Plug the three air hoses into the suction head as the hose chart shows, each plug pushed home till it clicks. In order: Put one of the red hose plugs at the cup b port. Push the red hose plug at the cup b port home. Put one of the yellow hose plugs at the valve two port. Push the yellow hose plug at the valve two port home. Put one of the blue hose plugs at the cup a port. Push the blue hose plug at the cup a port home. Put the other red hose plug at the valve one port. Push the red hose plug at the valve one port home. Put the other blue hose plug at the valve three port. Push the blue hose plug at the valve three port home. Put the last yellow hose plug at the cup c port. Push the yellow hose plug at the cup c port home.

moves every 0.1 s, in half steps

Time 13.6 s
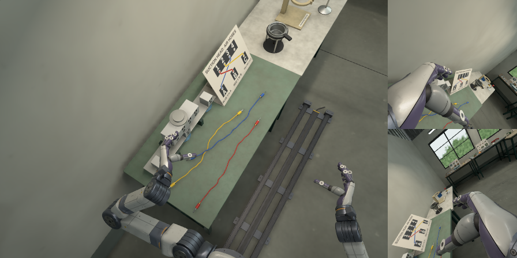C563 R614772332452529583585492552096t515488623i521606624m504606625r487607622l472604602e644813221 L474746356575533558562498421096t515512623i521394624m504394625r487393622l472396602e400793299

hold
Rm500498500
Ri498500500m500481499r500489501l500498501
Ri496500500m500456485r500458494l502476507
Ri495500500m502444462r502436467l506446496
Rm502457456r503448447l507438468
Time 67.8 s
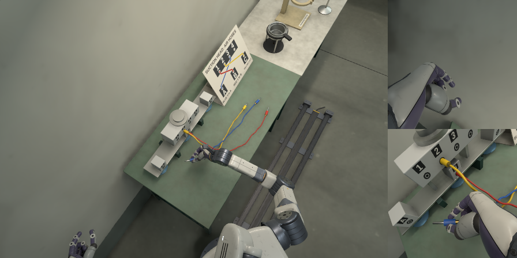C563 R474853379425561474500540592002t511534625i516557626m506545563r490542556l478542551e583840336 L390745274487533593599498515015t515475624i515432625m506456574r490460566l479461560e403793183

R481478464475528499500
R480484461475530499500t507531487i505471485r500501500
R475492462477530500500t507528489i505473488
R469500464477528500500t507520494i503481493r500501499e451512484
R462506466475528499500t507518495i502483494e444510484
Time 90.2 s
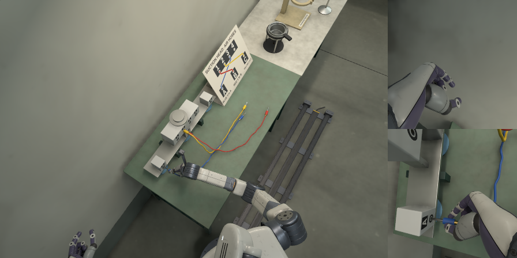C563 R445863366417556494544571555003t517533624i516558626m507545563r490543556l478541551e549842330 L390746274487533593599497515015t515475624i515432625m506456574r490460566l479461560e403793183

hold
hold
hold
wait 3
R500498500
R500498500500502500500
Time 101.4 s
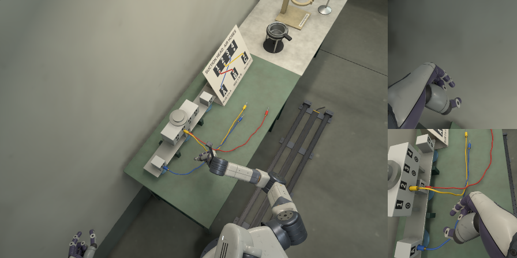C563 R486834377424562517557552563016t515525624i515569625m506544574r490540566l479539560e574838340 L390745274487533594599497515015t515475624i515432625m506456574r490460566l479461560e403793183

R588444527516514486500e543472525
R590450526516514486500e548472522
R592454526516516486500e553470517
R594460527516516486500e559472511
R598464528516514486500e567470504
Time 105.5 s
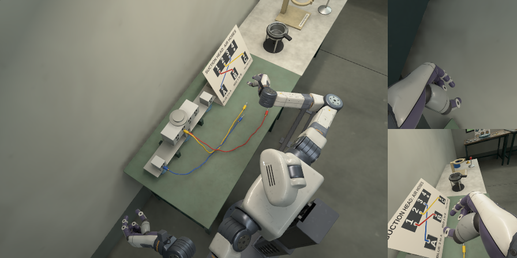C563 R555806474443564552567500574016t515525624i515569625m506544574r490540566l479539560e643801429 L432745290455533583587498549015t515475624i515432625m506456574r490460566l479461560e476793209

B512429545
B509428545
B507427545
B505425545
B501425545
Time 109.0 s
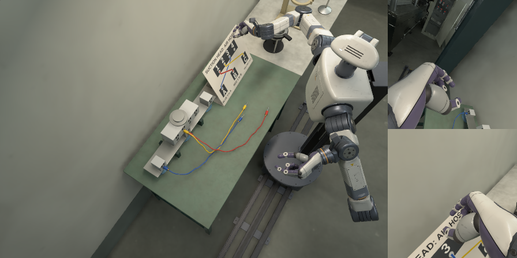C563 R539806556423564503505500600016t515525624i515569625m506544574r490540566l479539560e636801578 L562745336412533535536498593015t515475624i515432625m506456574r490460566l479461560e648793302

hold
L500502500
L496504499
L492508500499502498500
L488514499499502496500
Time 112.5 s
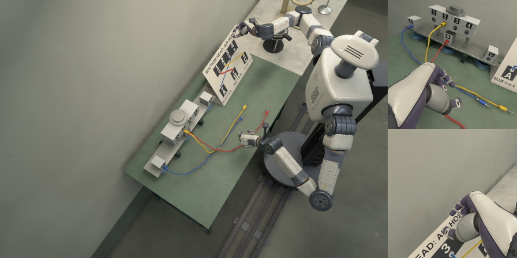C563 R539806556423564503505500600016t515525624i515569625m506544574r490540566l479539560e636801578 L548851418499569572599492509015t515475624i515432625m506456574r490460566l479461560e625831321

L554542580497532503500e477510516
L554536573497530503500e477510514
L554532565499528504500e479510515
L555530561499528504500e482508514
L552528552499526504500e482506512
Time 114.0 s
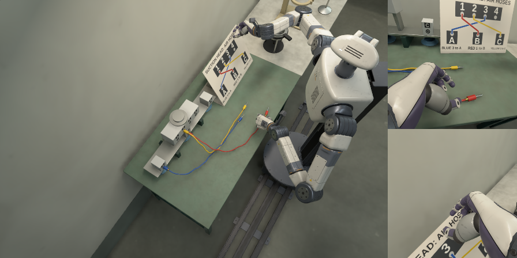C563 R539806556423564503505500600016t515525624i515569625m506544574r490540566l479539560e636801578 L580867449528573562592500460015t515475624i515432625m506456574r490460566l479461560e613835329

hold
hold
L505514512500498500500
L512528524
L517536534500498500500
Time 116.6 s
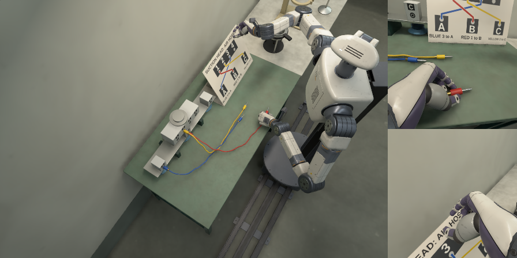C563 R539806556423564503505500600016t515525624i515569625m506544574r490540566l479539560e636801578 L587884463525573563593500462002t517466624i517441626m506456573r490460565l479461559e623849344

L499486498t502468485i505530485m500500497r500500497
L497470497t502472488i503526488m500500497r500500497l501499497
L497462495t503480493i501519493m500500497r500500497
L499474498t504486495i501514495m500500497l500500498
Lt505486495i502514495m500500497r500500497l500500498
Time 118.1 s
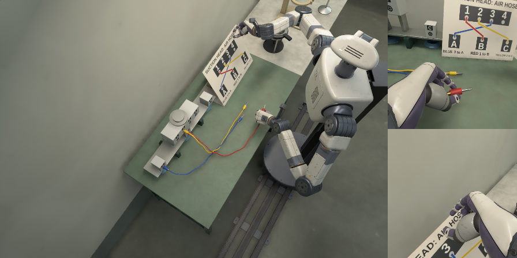C563 R539806556423564503505500600016t515525624i515569625m506544574r490540566l479539560e636801578 L577863456519573566596500473003t516466624i516441626m507455563r490458556l478458551e617845340

L443422467500476500500t502483495i502516494r500499499
L437422472500476500500t503480493i503518492
L432424475498476499500t502482494i503517494e453490512
L429430472498476499500t502480493i503518493r500499500e449488513
L427430465498474499500t501483495i502515495e453486514
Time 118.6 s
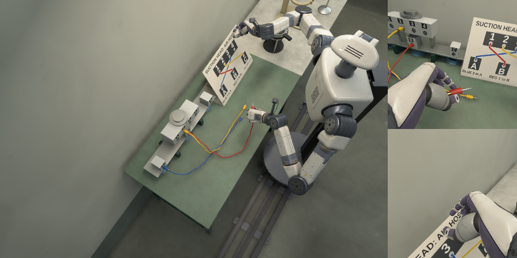C563 R539806556423564503505500600016t515525624i515569625m506544574r490540566l479539560e636801578 L558843447503574568600499496002t517466624i516441626m507455563r490457556l478458551e608842341

L429436457498472499500t501485495i502514495e458486509
L431442449499470502500t502484494i503516494e464482502
L431452441499468502500t501486495i502515495e473482494
L434462433498466499500e480482490
L433476427498466499500e489484487
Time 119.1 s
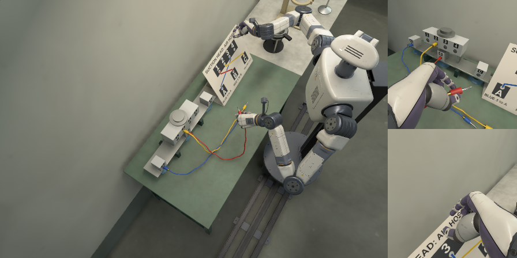C563 R539806556423564503505500600016t515525624i515569625m506544574r490540566l479539560e636801578 L538829432484574565597499526003t518466624i515440626m507455563r490457556l478458551e599838341

L432484425498464499500t500484495i503516494e494486484
L427492427498466499500
L422498432498468499500
L420502438500468500500
L415500439499468502500t500486495i502515494
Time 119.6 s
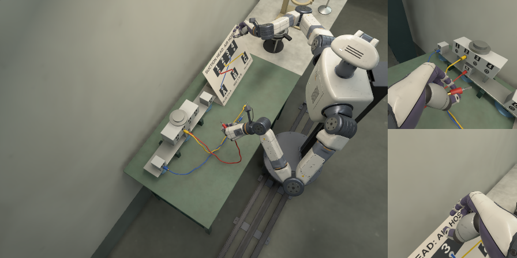C563 R539806556423564503505500600016t515525624i515569625m506544574r490540566l479539560e636800578 L519828414467575558586499551002t518465624i516440626m507455563r490457556l478458551e597834339

L415500441498470501500t500483494i503518493
L415500441498470499500t501480492i504521491e470486510
L414502443498472499500t501477491i504523490e468484512
L413502446498474499500t500480492i502521491e465486519
L413506455500474500500t501478491i500524489e463488527
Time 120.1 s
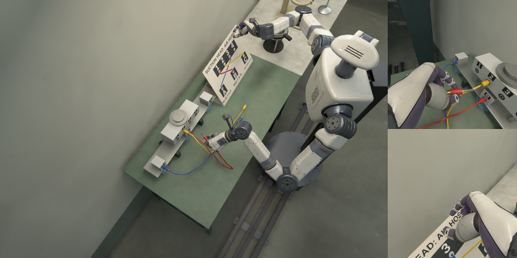C563 R539806556423564503505500600016t515525624i515569625m506544574r490540566l479539560e636801578 L492828396452576545567499574002t516465624i516441626m507455563r490457556l478458551e588831343

L414510465499476502500t503475489i501527487
L419514479498480501500t504472487i506529486
L427518492498484501500t504470487i506530485
L441520504499490502500t503471487
L453520514500494500500
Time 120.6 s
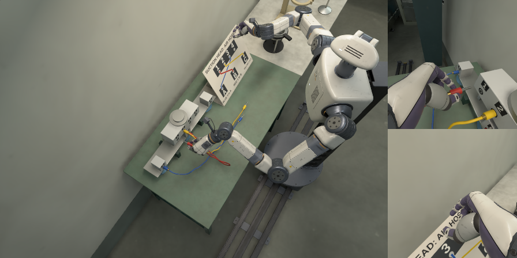C563 R539806556423564503505500600016t515525624i515569625m506544574r490540566l479539560e636801578 L472833392446576537556499583001t518465624i516441625m507455563r490457556l478458551e579828353

L464516517
L475512514
L490508507t501474489i505527487
L497502503t500482493i503520492
Lt500487496i503515495
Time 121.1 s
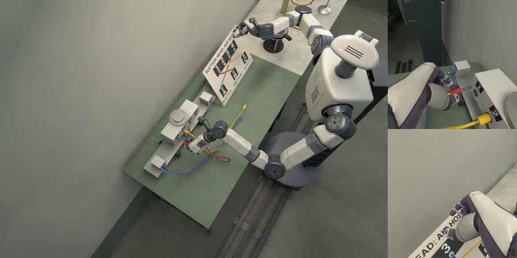C563 R539806556423564503505500600016t515525624i515569625m506544574r490540566l479539560e636801578 L468835395446576536555499584002t518465624i515441625m507455563r490457556l478458551e576827359

Li503515495
hold
L499508504
L496516505500502500500e501500498
L494520507
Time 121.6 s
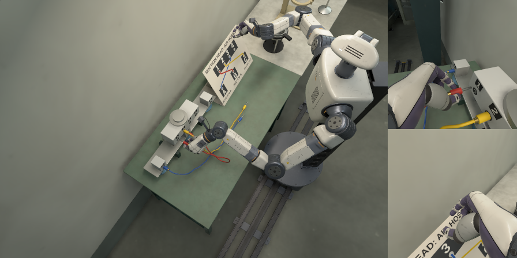C563 R539806556423564503505500600016t515525624i515569625m506544574r490540566l479539560e636801578 L467837396446576537556500583002t518466624i516441626m507455563r490457556l478458551e576828359

L494518507500502500500
L495518509500504500500
L495518509
L496512505
L499506502
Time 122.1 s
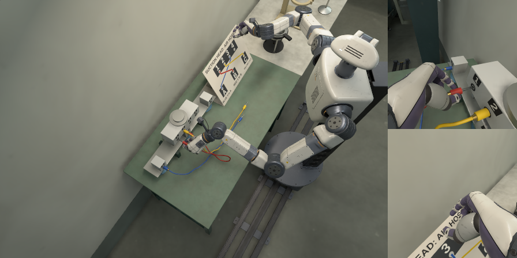C563 R539806556423564503505500600016t515525624i515569625m506544574r490540566l479539560e636801578 L466841398447576538557499582002t518466624i516441626m507455563r490457556l478458551e576828360

hold
hold
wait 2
L500500500500502500500
hold
L498500499
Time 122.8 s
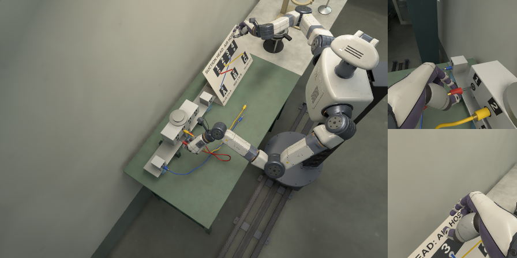C563 R539806556423564503505500600016t515525624i515569625m506544574r490540566l479539560e636801578 L466842398447576538558499582002t518466625i516441626m507455563r490457556l478458551e576828360

L495498503
L492498506
L490500506
hold
hold
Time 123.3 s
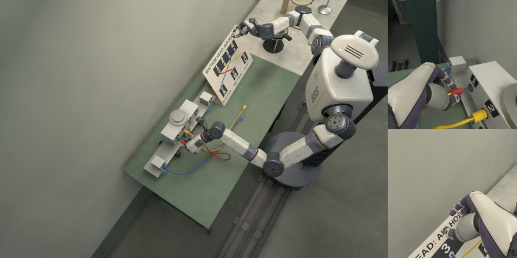C563 R539806556423564503505500600016t515525624i515569625m506544574r490540566l479539560e636801578 L464841398447576538558499582002t518466625i517441626m507455563r490457556l478458551e575828361

hold
hold
L499500502
hold
hold
hold
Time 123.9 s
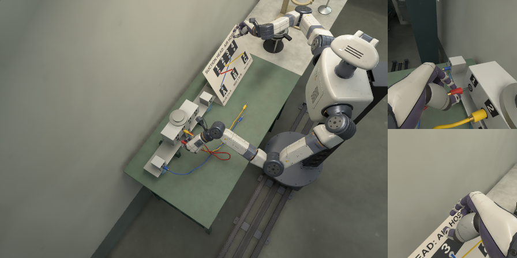C563 R539806556423564503505500600016t515525624i515569625m506544574r490540566l479539560e636801578 L464841399447576538558499582003t518466625i517441626m507455563r490457556l478458551e575828361

L497500503t500485495i502516494
L494498507t500484494i502517493
L494500507
L495500505
hold
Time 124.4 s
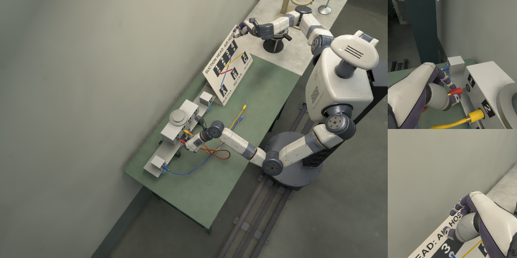C563 R539806556423564503505500600016t515525624i515569625m506544574r490540566l479539560e636801578 L463841400447576538558499582002t517466624i516441625m507455563r490457556l478458551e574827363

Lt500482494i503519493
Lt500483494i503517493
L499500502i503517494
hold
hold
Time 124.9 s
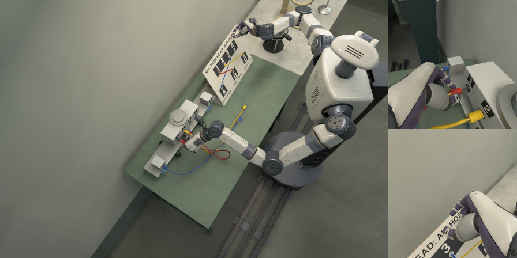C563 R539806556423564503505500600016t515525624i515569625m506544574r490540566l479539560e636801578 L463841400447576538558499582002t517465624i516441626m507455563r490457556l478458551e574827363

L498500501
L497500503
Lt500482494i503519493
Lt501479492i504523490
Lt501475490i505526488
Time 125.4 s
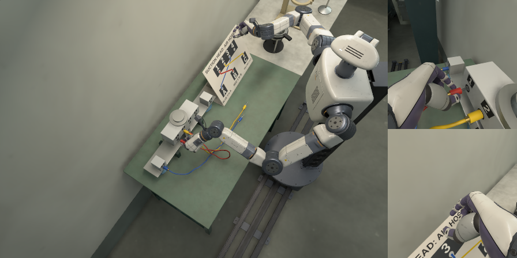C563 R539806556423564503505500600016t515525624i515569625m506544574r490540566l479539560e636801578 L463841400447576538558499582002t517465624i516441626m507455563r490457556l478458551e573827363

Lt502472488i505529486
Lt502469486i503532483
Lt503467484i506533482
Lt504466483i507534481
hold
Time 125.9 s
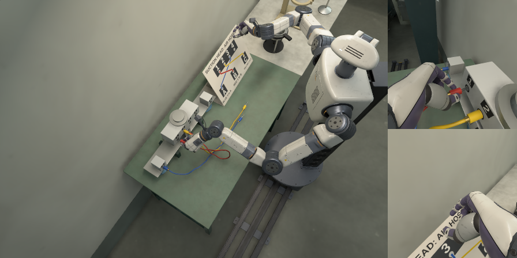C563 R539806556423564503505500600016t515525624i515569625m506544574r490540566l479539560e636801578 L463841400447576538558500582001t517464624i516441625m507455563r490457556l478458551e573827363

hold
hold
L497502503
hold
L495500505
L492500506
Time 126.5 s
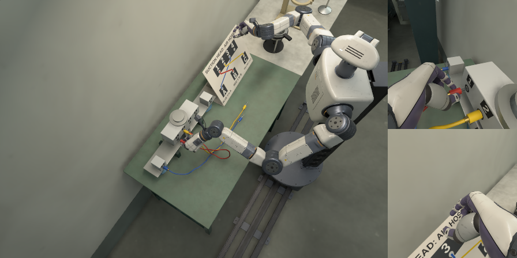C563 R539806556423564503505500600016t515525624i515569625m506544574r490540566l479539560e636801578 L462841400447576538558499582001t517464624i516441625m507455563r490457556l478458551e573827364

L492500508
L491500510
L491502510
L492502508
L494500507
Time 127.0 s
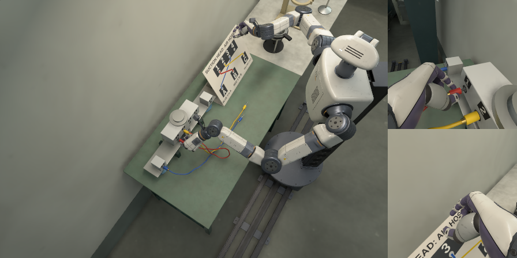C563 R539806556423564503505500600016t515525624i515569625m506544574r490540566l479539560e636801578 L461841401447576538558500582001t516464624i516441625m507455563r490457556l478458551e572826365

hold
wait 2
L499502504t502479492i504522491
L501502502t500496499i500504499
Lt500502500i500498500
L501502502t500504500i499497500
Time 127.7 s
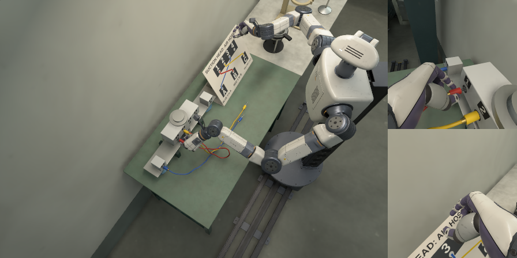C563 R539806556423564503505500600016t515525624i515569625m506544574r490540566l479539560e636801578 L461841401447576538558500582003t516465624i515439626m507455563r490457556l478458551e572826365

L507504496501498502500t500507500i500495500m500500502r500501501l500501501
L516506486503496503500t500507500i500495499r500501502
L519506483503496505500t499504500i500496499m500501507r500502506l501502505
L519506485501496504500i500499499m500501504r500501504l501501504
L511504491i500501500m500501507r500501507l501501506
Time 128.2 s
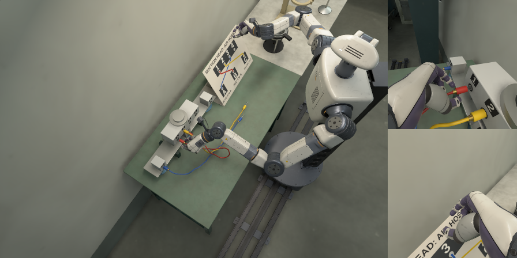C563 R539806556423564503505500600016t515525624i515569625m506544574r490540566l479539560e636801578 L465842398443573538555500583013t516472624i515432625m507456568r490459560l478460555e576830362

L505502497m500500505r500501505
Lm500500505l500501504
Ll500500502
Lt500496500i500504500r500500501l500500501
L498500499
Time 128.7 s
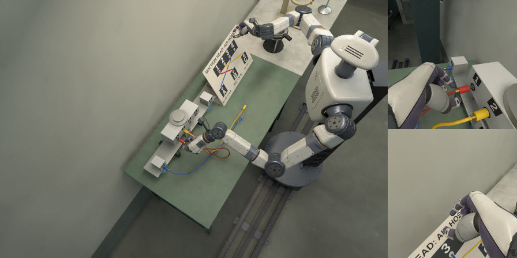C563 R539806556423564503505500600016t515525624i515569625m506544574r490540566l479539560e636801578 L466842398443573537555500583009t515471624i515435625m507456574r490460566l478461559e577830361

L498500501502500501500t500496500i500504500
Lt499496500i500504500
Li500504500
Lt500497500i501505500
Lt500496500i500505500
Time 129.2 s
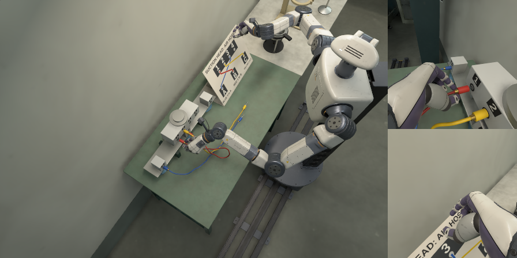C563 R539806556423564503505500600016t515525624i515569625m506544574r490540566l479539560e636801578 L465842398443573538555500583001t515465624i516442625m507456574r490460566l478461559e577830361

Lt500496500i500505500
Lt500496500i500501500
Lt501496499i501506498
Lt502486495i503515494m500500498r500500498l501500498
L498498499t503476490i505525489m500500497r500500497e497494495
